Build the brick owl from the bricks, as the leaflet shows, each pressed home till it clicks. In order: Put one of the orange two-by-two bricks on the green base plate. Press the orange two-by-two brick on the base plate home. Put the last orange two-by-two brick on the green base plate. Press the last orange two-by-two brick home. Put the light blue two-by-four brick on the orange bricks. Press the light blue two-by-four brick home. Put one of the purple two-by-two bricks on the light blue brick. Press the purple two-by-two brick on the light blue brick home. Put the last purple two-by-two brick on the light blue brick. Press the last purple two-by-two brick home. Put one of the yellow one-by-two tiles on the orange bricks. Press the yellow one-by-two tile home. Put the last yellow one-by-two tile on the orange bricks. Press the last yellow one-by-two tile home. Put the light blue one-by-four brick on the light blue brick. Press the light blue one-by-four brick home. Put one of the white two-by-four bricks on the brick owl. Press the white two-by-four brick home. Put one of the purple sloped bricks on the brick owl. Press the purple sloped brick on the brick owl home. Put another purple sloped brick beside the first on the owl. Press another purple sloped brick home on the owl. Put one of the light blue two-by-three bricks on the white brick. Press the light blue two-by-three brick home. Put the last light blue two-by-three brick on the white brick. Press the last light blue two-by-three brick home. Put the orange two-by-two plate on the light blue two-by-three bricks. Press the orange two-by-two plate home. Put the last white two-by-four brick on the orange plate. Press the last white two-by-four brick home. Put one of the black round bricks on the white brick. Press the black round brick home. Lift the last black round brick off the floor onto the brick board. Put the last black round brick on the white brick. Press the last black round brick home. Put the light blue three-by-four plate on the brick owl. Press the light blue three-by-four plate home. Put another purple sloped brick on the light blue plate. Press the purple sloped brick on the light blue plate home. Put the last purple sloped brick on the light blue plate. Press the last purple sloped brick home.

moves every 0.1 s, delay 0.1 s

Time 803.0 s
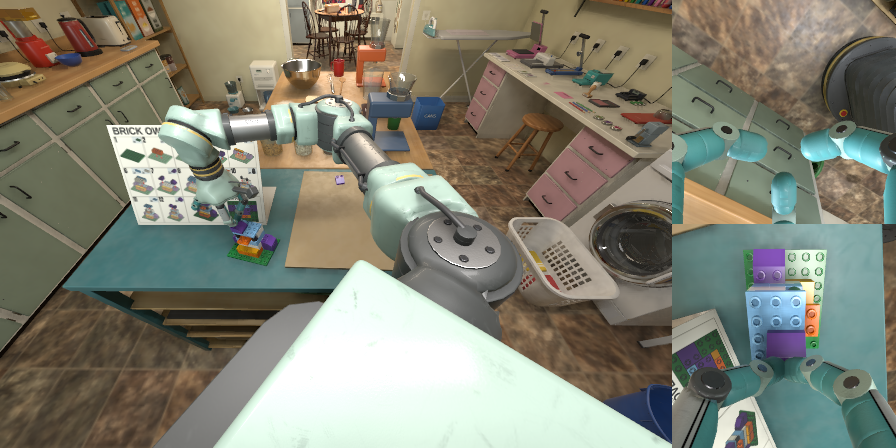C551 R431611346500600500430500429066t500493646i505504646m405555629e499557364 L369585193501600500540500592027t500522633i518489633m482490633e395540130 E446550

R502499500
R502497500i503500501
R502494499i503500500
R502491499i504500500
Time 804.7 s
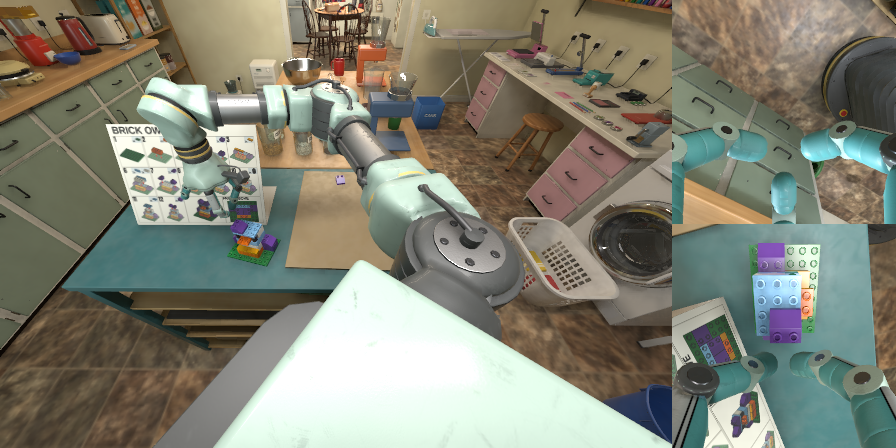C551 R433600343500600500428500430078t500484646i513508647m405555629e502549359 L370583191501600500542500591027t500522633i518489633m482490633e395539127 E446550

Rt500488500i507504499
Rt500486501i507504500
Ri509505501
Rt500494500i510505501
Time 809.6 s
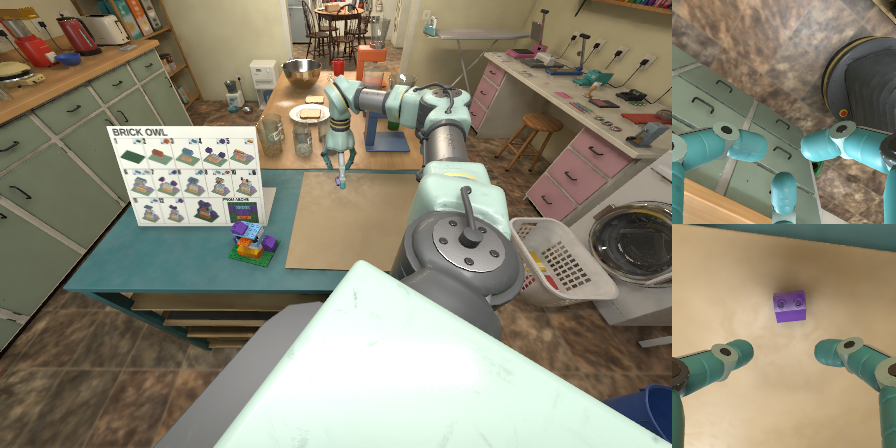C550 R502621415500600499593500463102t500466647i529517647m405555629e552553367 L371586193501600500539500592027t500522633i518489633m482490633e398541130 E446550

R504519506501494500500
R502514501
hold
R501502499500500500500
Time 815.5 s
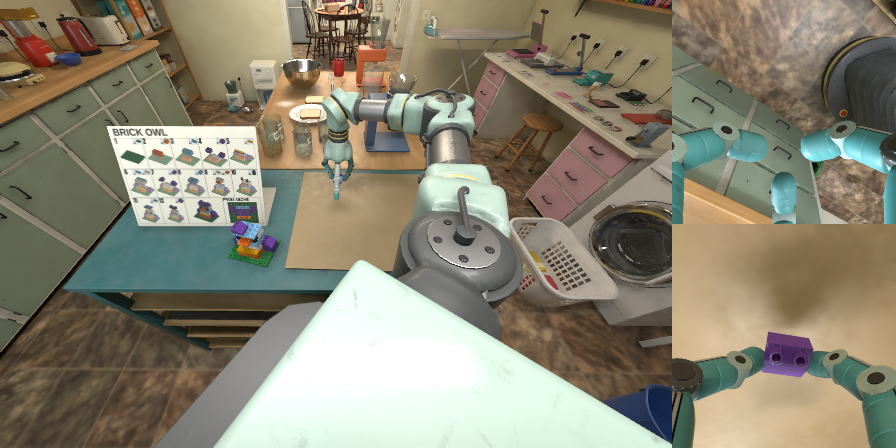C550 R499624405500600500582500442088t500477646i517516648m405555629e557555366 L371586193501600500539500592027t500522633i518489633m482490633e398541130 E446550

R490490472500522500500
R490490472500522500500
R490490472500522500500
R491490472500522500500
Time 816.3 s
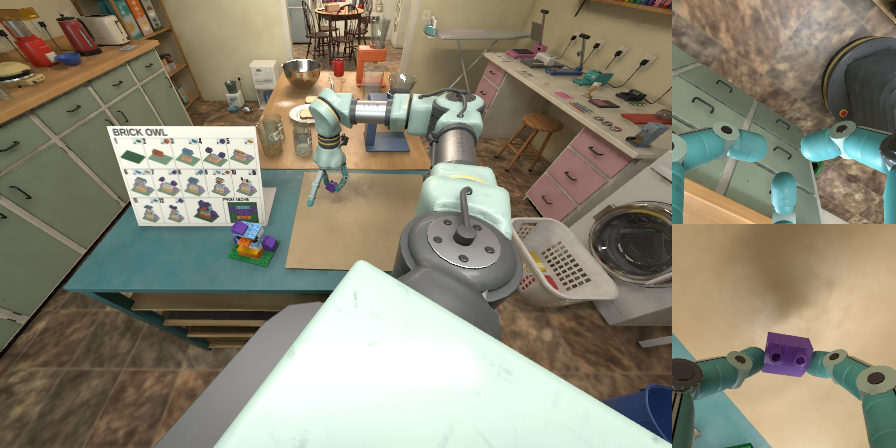C550 R493619389500600500546500411088t500477646i517516648m405555629e559554365 L371586193501600500539500592027t500522633i518489633m482490633e398541130 E446550

R490490472500522500500
R490490472500522500500
R490490473500522500500
R490490473500522500500e495497503
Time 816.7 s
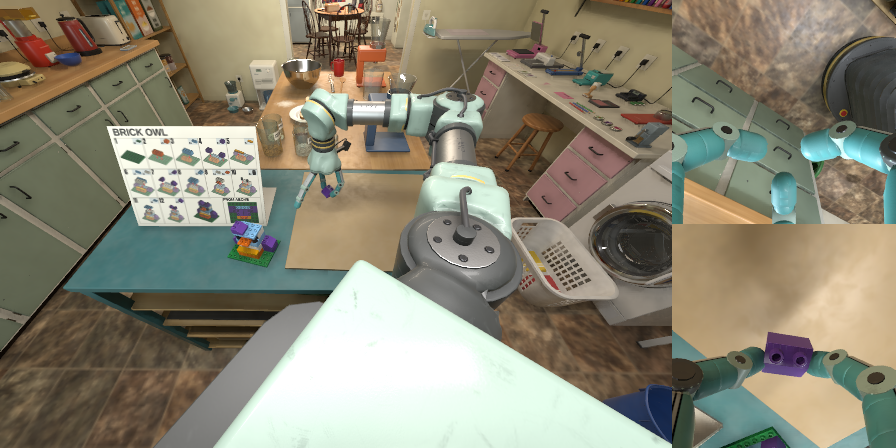C550 R490616380500600500523500403088t500477646i517516648m405555629e559554365 L371586193501600500539500592027t500522633i518489633m482490633e398541130 E446550

R491490473500522500500
R491490473499522500500
R490490473499522500500
R490490472499522500500
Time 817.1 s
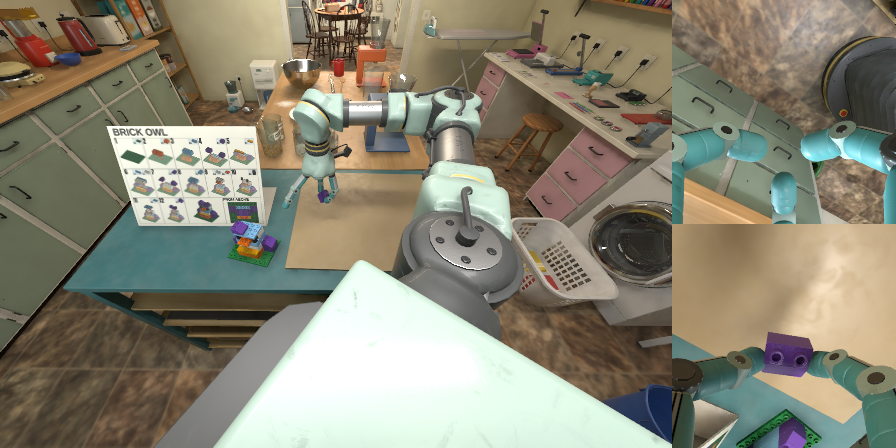C550 R487613372500600500499500400088t500477646i517516648m405555629e557553365 L371586193501600500539500592027t500522633i518489633m482490633e398540130 E446550

R490490473500522500500
R491490473500522500500
R491491473500522500500
R488491473500522500500
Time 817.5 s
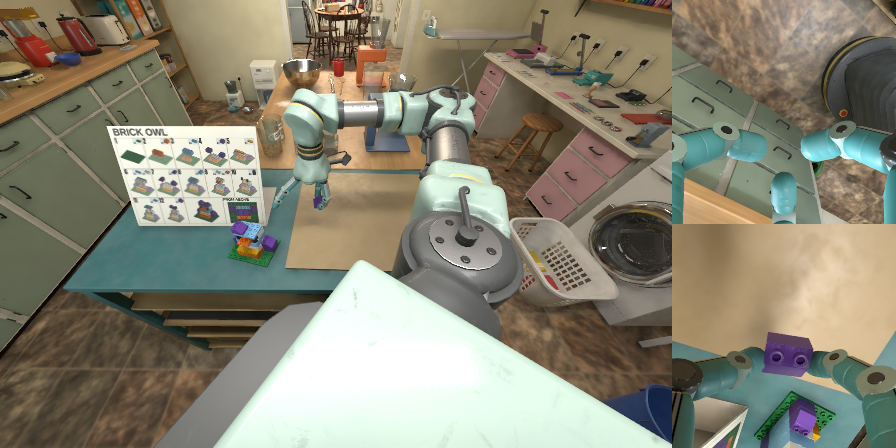C550 R484611363500600500475500403088t500477646i517516648m405555629e554553366 L371586193501600500539500592027t500522633i518489633m482490633e398540130 E446550

R484492474500521500500
R473494476499517500500e466498509
R461496478499512500500
R451498481498508500500
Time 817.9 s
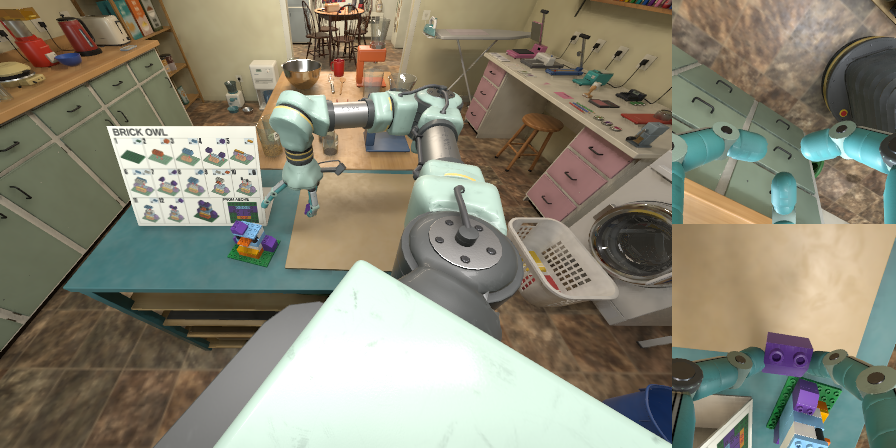C550 R476609356500600500457500410088t500477646i517516648m405555629e545553368 L371586193500600500539500592027t500522633i518489633m482490633e398541130 E446550

R446498482498506500500
R445499483498505500500
R446500483499505499500
R447500483499505499500
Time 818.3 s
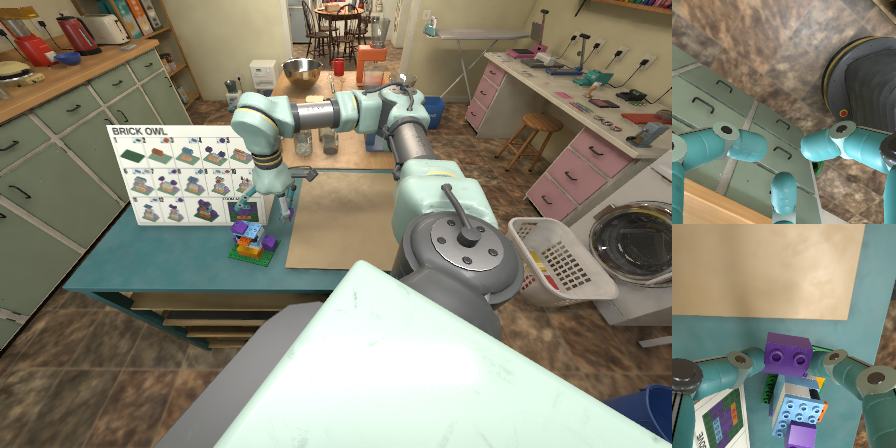C551 R462607346501600497449498414088t500477646i517516648m405555629e530552364 L370584191501600500542500591027t500522633i518489633m482490633e395539127 E446550

R449500484499505500500
R454502486499504500500
R462505489499504500500
R473510492
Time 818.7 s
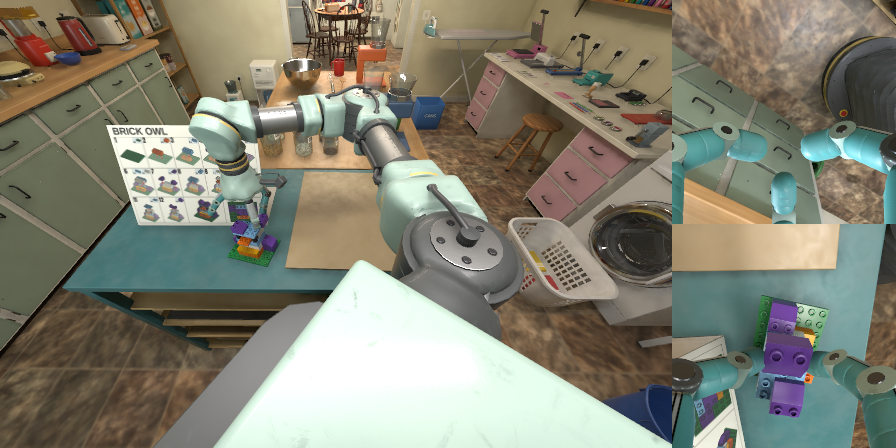C551 R447608341502600496444498417088t500477646i517516648m405555629e514553362 L370584191501600500542500591027t500522633i518489633m482490633e395539127 E446550

R484514495
R493512498
hold
hold
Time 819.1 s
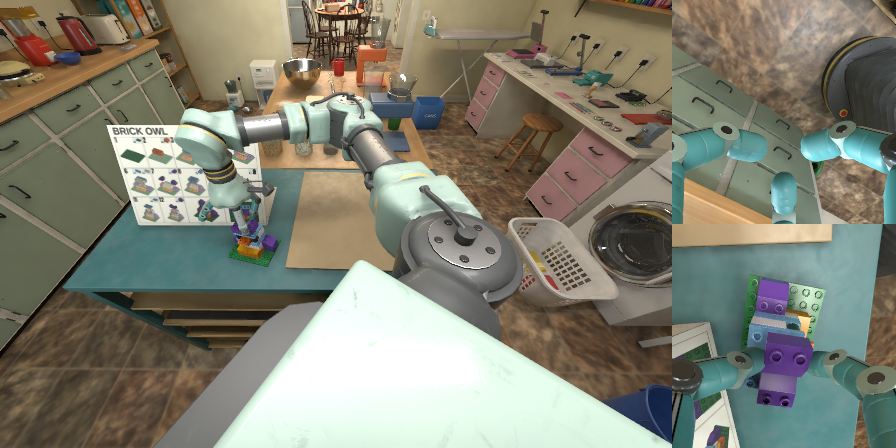C551 R443612340502600496443498418088t500477646i517516648m405555629e510555361 L370584191501600500542500591027t500522633i518489633m482490633e396539127 E446550

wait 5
R502499500
hold
hold
R502500500500501500500
R501502500499501500500
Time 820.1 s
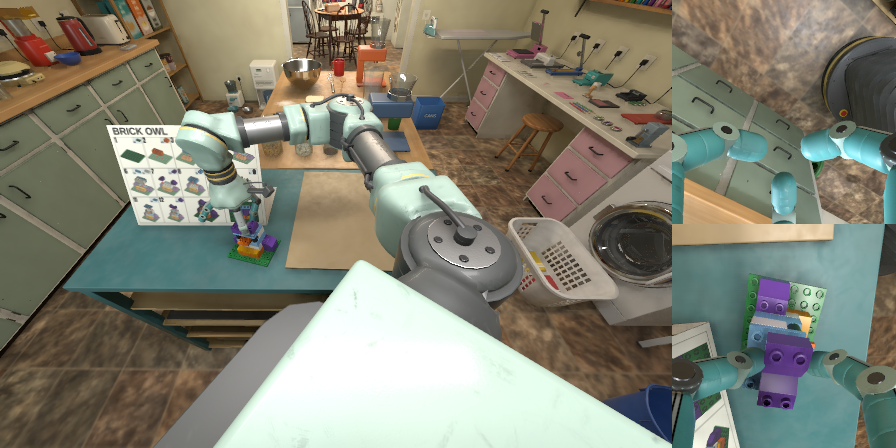C551 R442612340502600496443498418088t500477646i517516648m405555629e510556361 L370584191501600500542500591027t500522633i518489633m482490633e395539127 E446550

R501503501
R500503501
R500502500
R500501500
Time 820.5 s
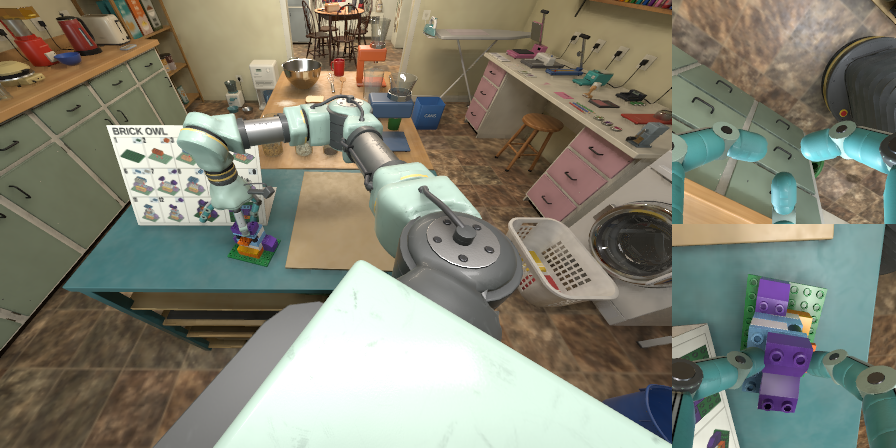C551 R442613341502600495443497418088t500477646i517516648m405555629e510556361 L370584191501600500542500591027t500522633i518489633m482490633e395539127 E446550

hold
R501500500
hold
hold
hold
R501499499
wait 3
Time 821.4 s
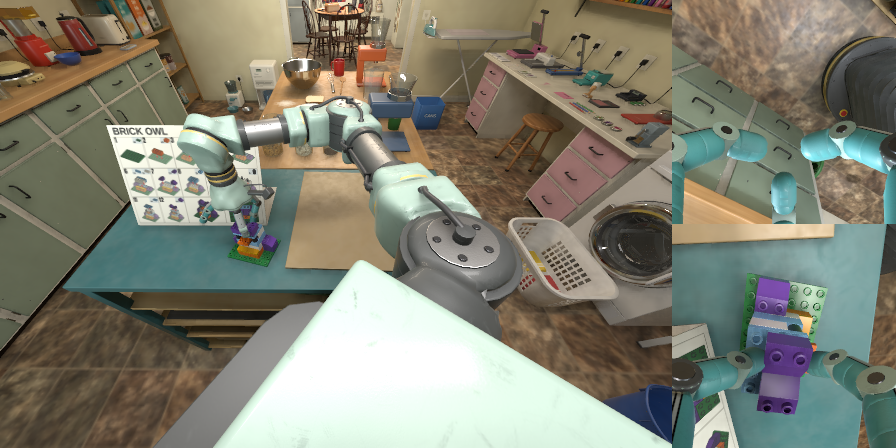C551 R442614340502600495443497418088t500477646i517516648m405555629e509557361 L370584191501600500542500591027t500522633i518489633m482490633e395539127 E446550

R501499499
hold
R501500499
R501501500
hold
R501501500
hold
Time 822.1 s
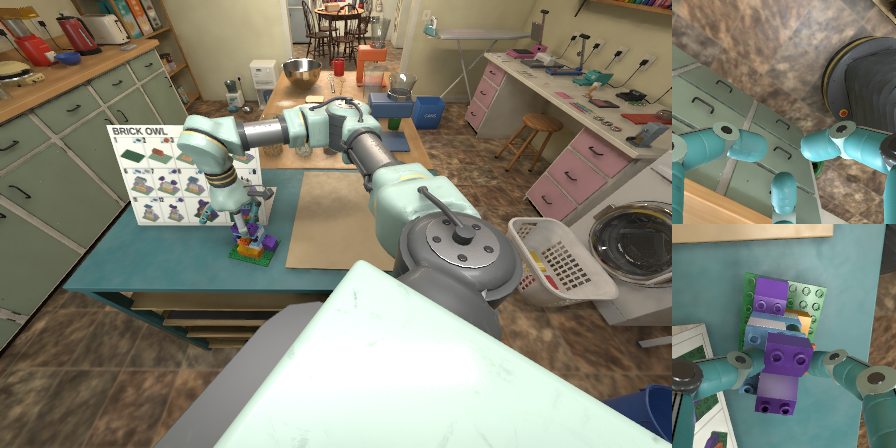C551 R442614340502600495443497418088t500477646i517516648m405555629e509557361 L370584191501600500542500591027t500522633i518489633m482490633e395539127 E446550

hold
hold
R501501501
R501501501499500500500
hold
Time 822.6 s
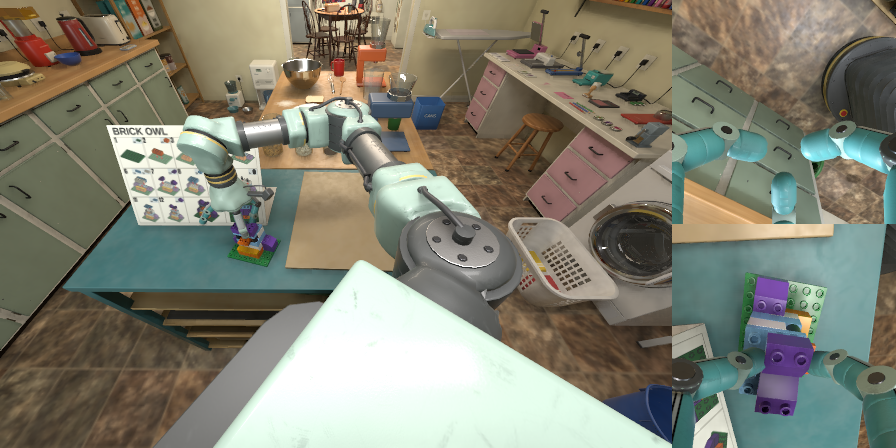C551 R442614340502600495443497418088t500477645i517516648m405555629e509557361 L370584191501600500542500591027t500522633i518489633m482490633e395539127 E446550

R502500501498500500500
hold
hold
hold
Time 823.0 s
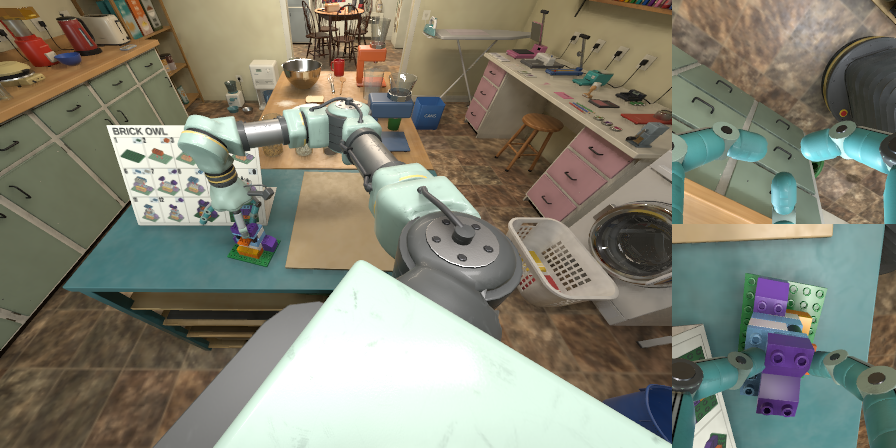C551 R442615341502600493443496418088t500478645i517517648m405555629e509557361 L370584191501600500542500591027t500522633i518489633m482490633e395539127 E446550

hold
hold
R501499501
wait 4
Rt500487500i508505500
Rt500488499i507504499
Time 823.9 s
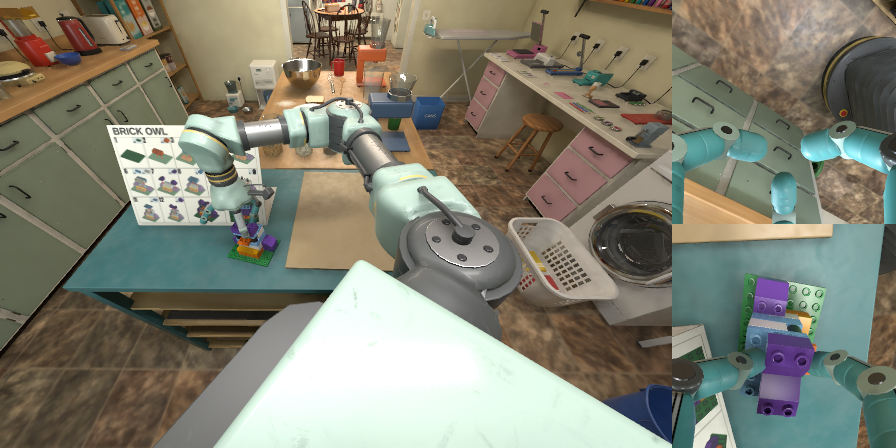C551 R442614341502600493443496418088t500477645i517517648m405555629e509557361 L370584191501600500542500591027t500522633i518489633m482490633e395539127 E446550

R502499500t500489499
Rt500495500i508502499
Rt500499502i506499500
Rt500501502i504498500
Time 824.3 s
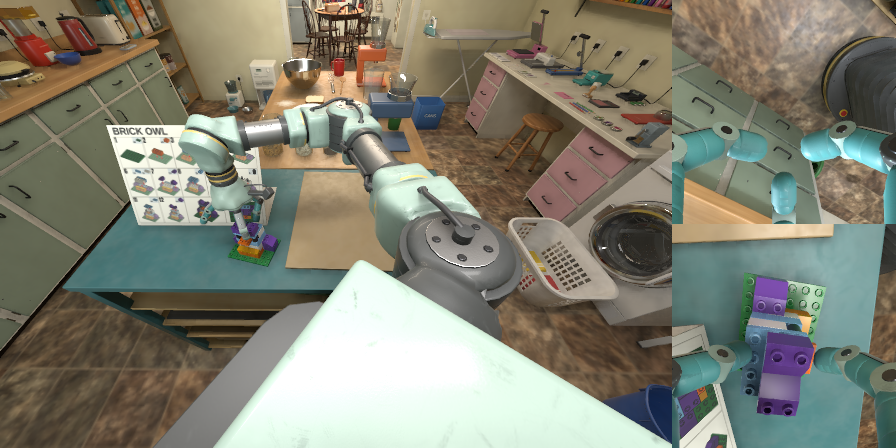C551 R442615341502600493443496418103t500465645i526520647m405555629e510557361 L370584191501600500542500591027t500522633i518489633m482490633e395539127 E446550

Ri502498500
Ri501498500
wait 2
R501494500
R501490500
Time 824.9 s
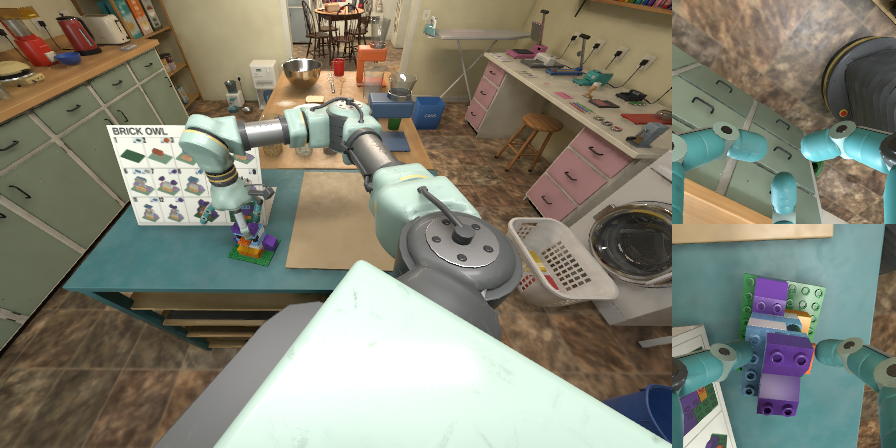C551 R442615341502600493443496418103t500466646i529517647m405555629e510557361 L370584191501600500542500591027t500522633i518489633m482490633e395539127 E446550

R501485500
R502483499500501500500
R504485499502505500500
R506488498504510501500
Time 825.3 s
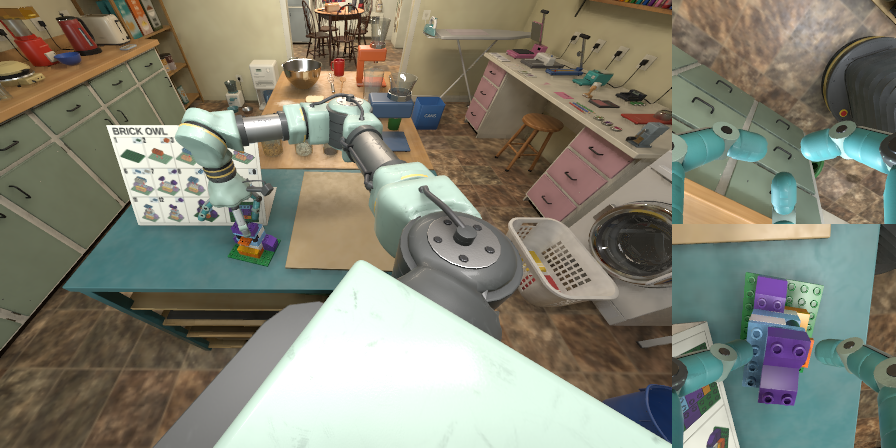C551 R442611341502600493442496419103t500466646i529517647m405555629e510555361 L370584191501600500542500591027t500522633i518489633m482490633e395539127 E446550

R508490498505514501500
R508492498506515501500
R507494498504512501500
hold
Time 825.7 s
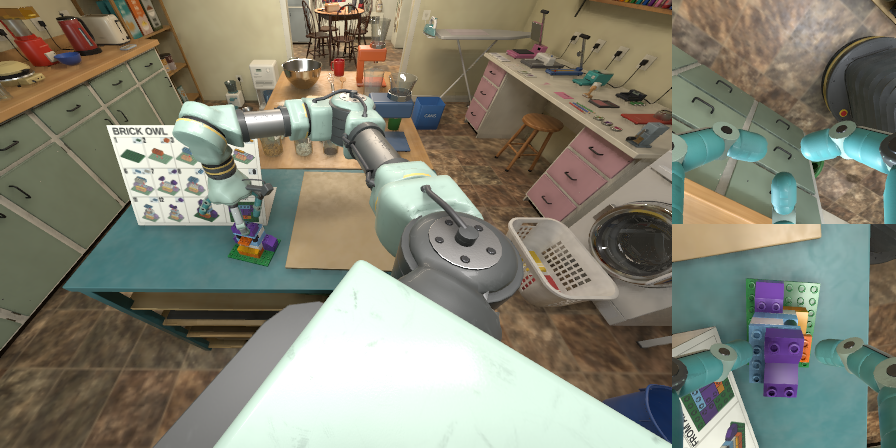C551 R444608340501600499432499427103t500466646i529517647m405555629e511554362 L370584191501600500542500591027t500522633i518489633m482490633e395539127 E446550

hold
hold
hold
hold
Rt500508503i494496502
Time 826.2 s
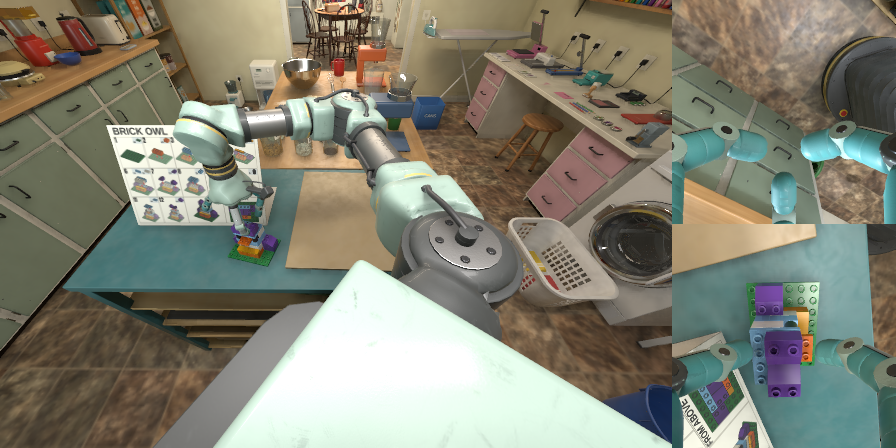C551 R444607340500600500428500430103t500466646i529517647m405555629e511554362 L370584191501600500542500591027t500522633i518489633m482490633e395539127 E446550

Rt500506504
Rt500508503i494496502
Rt500513500i493496501
Rt500515498i492496500
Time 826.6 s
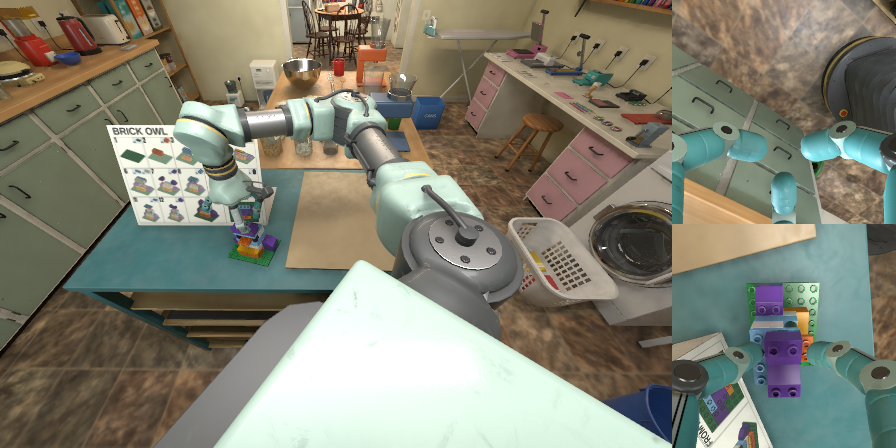C551 R444607340500600500429500430090t500477650i523513650m405555629e511554362 L370584191501600500542500591027t500522633i518489633m482490633e395539127 E446550

Rt500515497i491495499
Rt500509497i490494498
Ri490494497
hold
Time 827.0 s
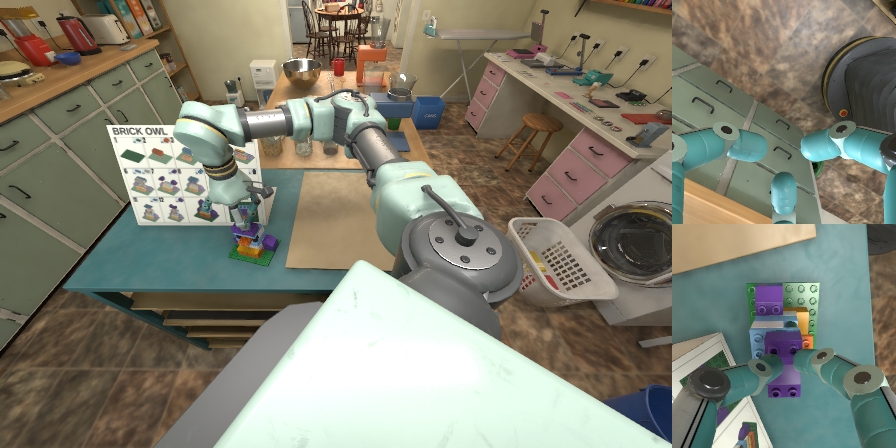C551 R444607340500600500429500430072t500491647i511506648m405555629e511554362 L370584191501600500542500591027t500522633i518489633m482490633e395539127 E446550

hold
R502500500
R502501500500499500500
R502502500
hold
